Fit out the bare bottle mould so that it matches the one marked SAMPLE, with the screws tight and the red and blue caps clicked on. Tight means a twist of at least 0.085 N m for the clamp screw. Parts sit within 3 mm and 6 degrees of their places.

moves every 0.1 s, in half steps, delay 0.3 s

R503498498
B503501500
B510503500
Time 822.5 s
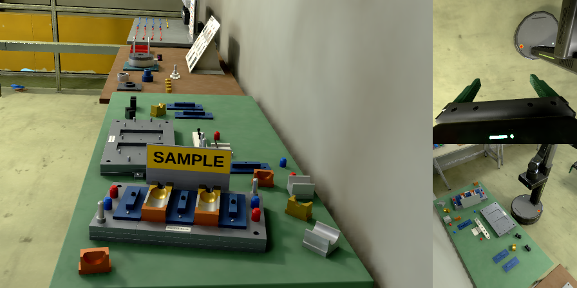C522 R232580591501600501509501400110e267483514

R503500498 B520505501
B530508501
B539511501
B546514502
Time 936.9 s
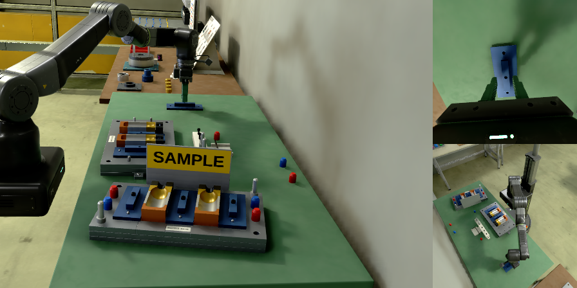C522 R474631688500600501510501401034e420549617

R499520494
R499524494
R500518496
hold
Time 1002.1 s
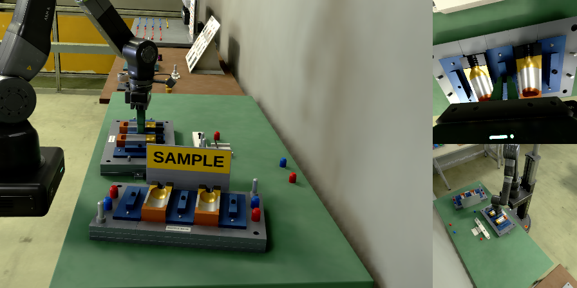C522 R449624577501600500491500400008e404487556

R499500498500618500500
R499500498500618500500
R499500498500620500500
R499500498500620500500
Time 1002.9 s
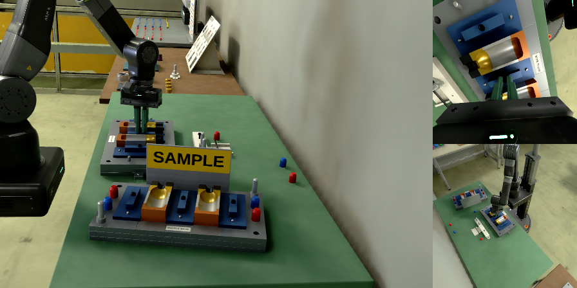C522 R449624578500600499408500538008e404487556

R499500498500492500500
R499500498500452500500
R499498498500406500500
R499498498500384500500
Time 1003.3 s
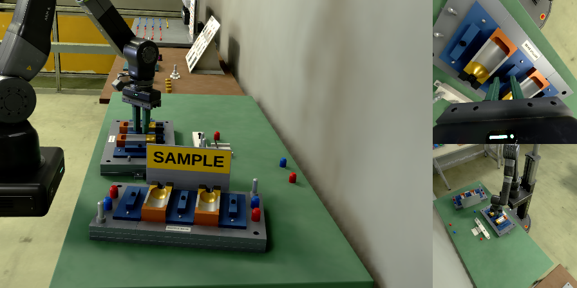C522 R450624578500600499418500557023e404487556

R499498498500382500500
R500500500500382500500
R500500500500380500500
R499500498500380500500
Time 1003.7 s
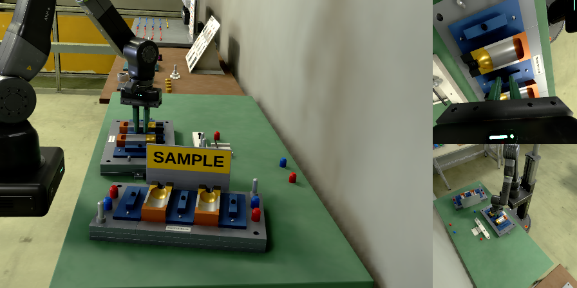C522 R449624578500600499400500503016e404487556

R499498498500382500500
R499498498500382500500
R499498498500380500500
R499500498500380500500
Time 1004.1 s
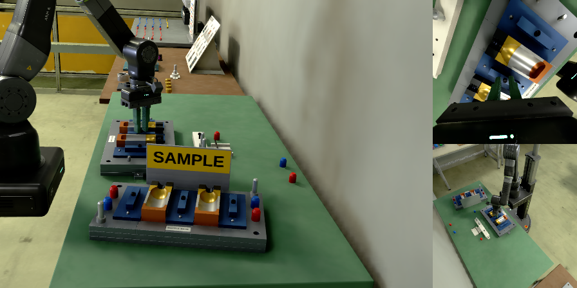C522 R449624577501600499434500425016e404487557

R500500500500382500500
R500500500500382500500
R499498498500382500500
R497498499500382500500
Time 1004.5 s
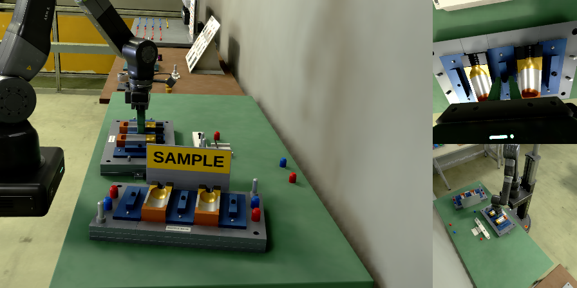C522 R449624577501600501517500401016e404487556

R497500499500380500500
R499500498500380500500
R498498497500382500500
R499498498500382500500
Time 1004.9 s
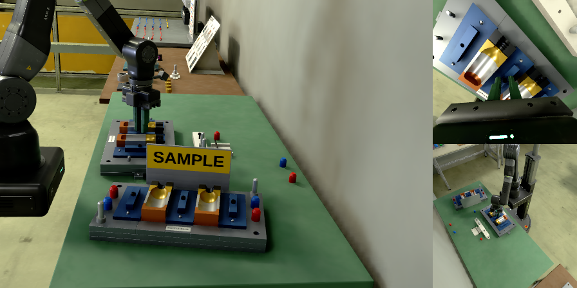C522 R449623577500600501586500450016e404487556

R499500498500380500500
R499500498500380500500
R499500498500382500500
R499498498500382500500
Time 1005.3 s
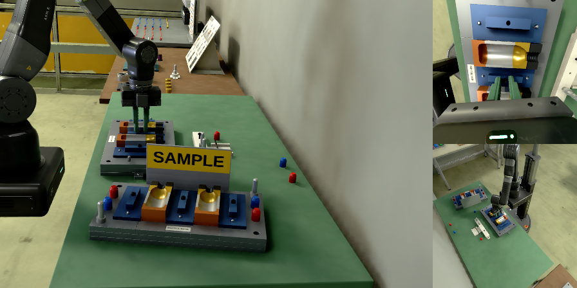C522 R450623577499600501594501535016e404487556

R499498498500382500500
R499500498502382499500
R499500498502388499500
R499500498500430500500
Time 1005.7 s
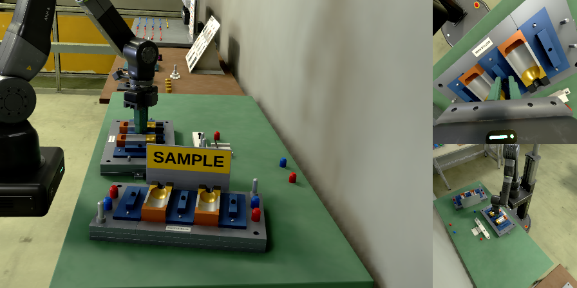C522 R450624577498600500532501595016e404487556

R500498500500474500500
hold
hold
R499500498500500500484
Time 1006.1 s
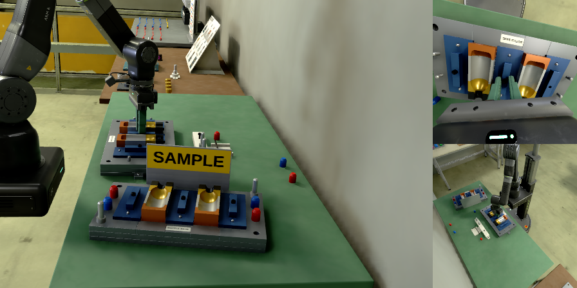C522 R450624578499600499461501592016e404487556

hold
hold
hold
hold
hold
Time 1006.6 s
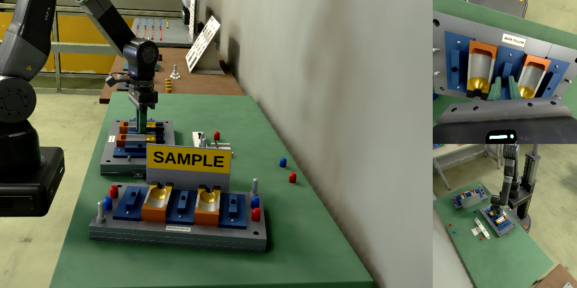C522 R450624578499600499458501591010e404487556

R499498498500510500500
R497498499500550500500
R497498499500594500500
R497498499500614500500
R497498499500618500500
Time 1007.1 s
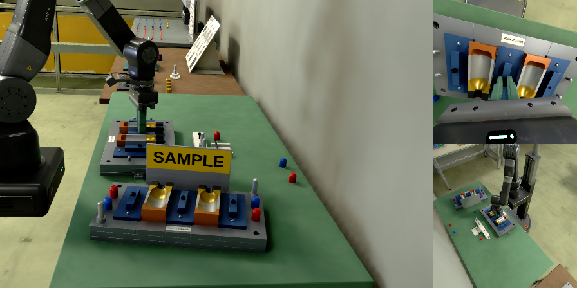C522 R450624578499600499465501594009e404487556

R497498499500620500500
R498498501500620500500
R497498499500620500500
R497498499500620500500
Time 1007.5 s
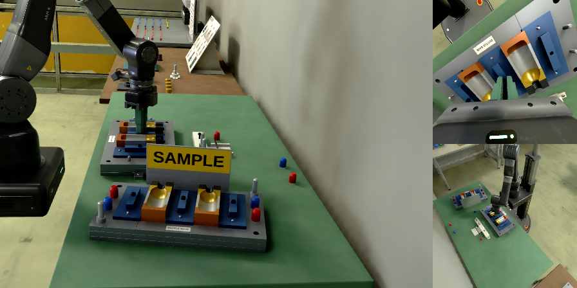C522 R450624577499600500546501589009e404487556

R497498499500620500500
R497498499500618500500
R497498499500618500500
R499498498500620500500
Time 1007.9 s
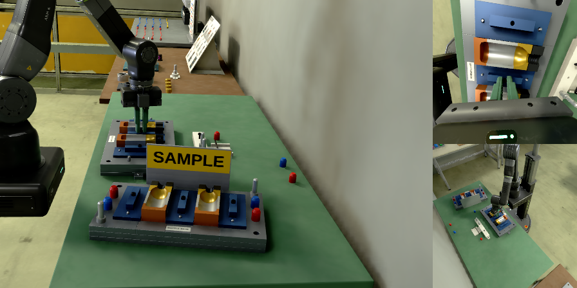C522 R450624577499600501598500521009e404487556

R497498499500620500500
R497498499500620500500
R497498499500620500500
R497498499500618500500
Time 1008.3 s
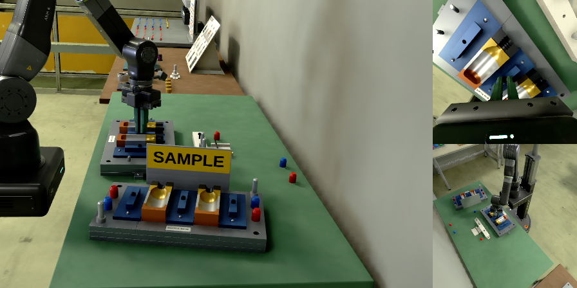C522 R449624577500600501578500438009e404487556

R497498499502618499500
R499498498502620499500
R499498498500620500500
R497498499500618500500
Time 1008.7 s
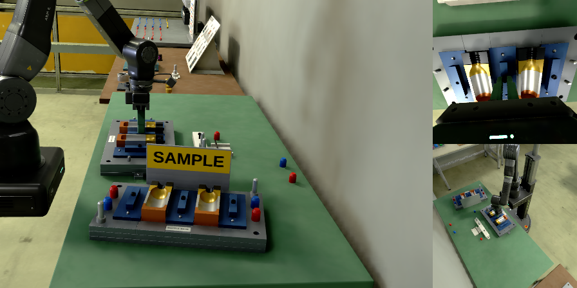C522 R449624577501600500501500400009e404487557

R497498499500618500500
R497500499500618500500
R497500499502620499500
R497500499502620499500
